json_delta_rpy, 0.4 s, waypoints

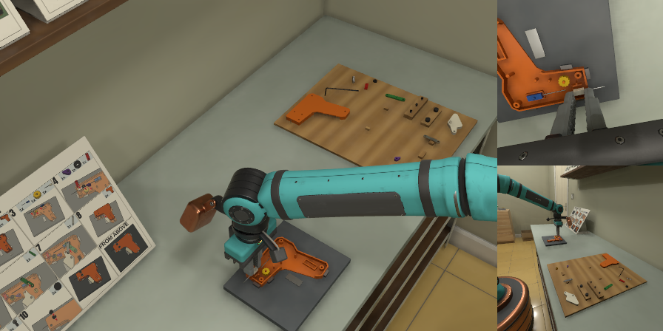R 517 391 51, 0 0 -100, -34 94 0, 14. Camera -65 717 1060, 60 -34 -73, -53 -85 -4

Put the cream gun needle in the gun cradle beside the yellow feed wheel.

{"arm": {"position": {"x": 0.2, "y": -0.1, "z": -2.1}, "rotation": {"roll": -0.1, "pitch": 0.1, "yaw": 0.1}, "grip": 0.09}}
